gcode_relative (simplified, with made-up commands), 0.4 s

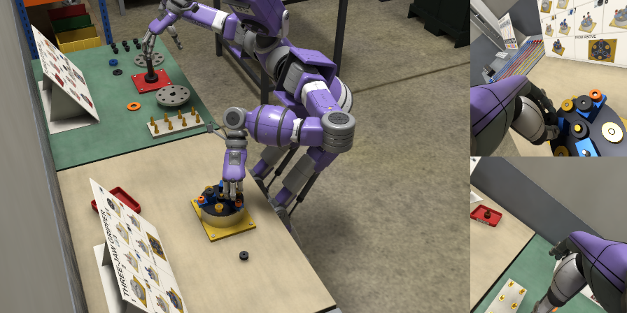R 422 -156 332, 0 0 -100, 100 0 0, 96, tips 15 -12 123, 21 106 124, 4 106 125, -13 107 122. L 427 390 122, -1 -1 -100, -49 -87 1, 18, tips 16 -31 124, 24 -64 125, 5 -63 125, -10 -40 63. Base. Camera 888 1447 1211, -32 -70 -64, -90 43 -2

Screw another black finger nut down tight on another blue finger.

T2 G91 G1 X-0.2 Y0.0 Z-0.3 A0.0 B0.1 C-47.5 S2.8
T2 M100 (thumb) -1.2 0.1 0.6
T2 M100 (index) 0.0 1.2 -1.2
T2 M100 (ring) 0.0 -0.1 -3.2
